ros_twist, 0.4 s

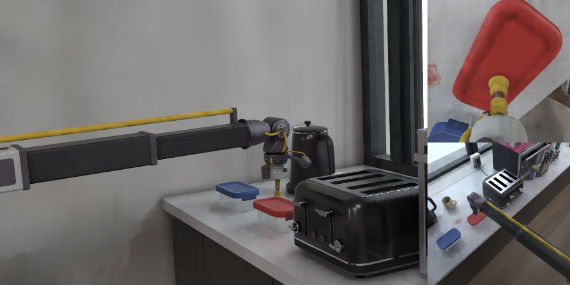R 722 792 89, 0 0 -100, 0 -100 0, 0. Camera 1256 -1017 556, -37 92 -16, 93 36 -6

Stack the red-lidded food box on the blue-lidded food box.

twist: {linear: {x: -0.002, y: 0.004, z: -0.024}, angular: {x: 0.00, y: 0.00, z: 0.00}}
gripper: {position: 0.000}
